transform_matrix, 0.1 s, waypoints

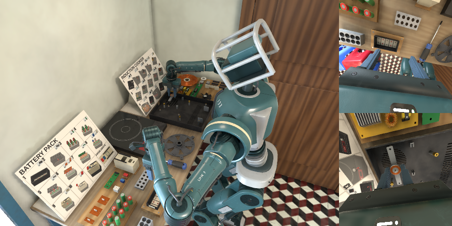R 527 -341 872, 0 0 -100, -100 -4 0, 28. L 312 313 970, 0 -1 -100, 1 -100 1, 80. Base. Camera -61 909 1856, 34 -69 -64, -91 -41 -4
right matrix: 0.038 -0.999 -0.001 0.527 -0.999 -0.038 0.001 -0.341 -0.001 0.001 -1.000 0.872; gripper: 0.028
left matrix: 1.000 0.007 0.000 0.312 0.007 -1.000 -0.006 0.313 0.000 0.006 -1.000 0.970; gripper: 0.080
base: 0.000 0.000 0.000

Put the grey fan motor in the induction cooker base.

right matrix: 0.030 -1.000 0.006 0.532 -1.000 -0.030 0.002 -0.336 -0.002 -0.006 -1.000 0.847; gripper: 0.000
left matrix: 1.000 -0.006 0.003 0.313 -0.006 -1.000 -0.013 0.312 0.003 0.013 -1.000 0.970
